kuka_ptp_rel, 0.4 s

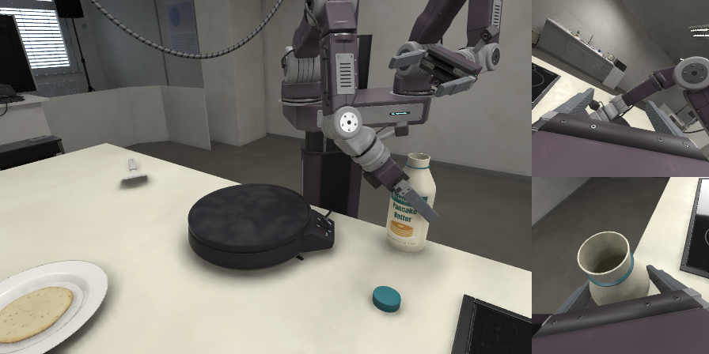R joints 1 55 108 82 45 24, 451 -14 960, 12 70 -71, 98 -17 0, 110. L joints 6 23 147 108 83 33, 392 -24 1228, 43 -90 -7, -82 -42 40, 110. Torso joints 772. Camera 1009 -428 1301, -91 11 -40, 14 99 -4

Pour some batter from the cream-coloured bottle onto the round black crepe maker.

R: PTP_REL {A1 0.07, A2 0.14, A3 -0.15, A4 -0.17, A5 0.07, A6 0.11}
R: GRIP(45.2)
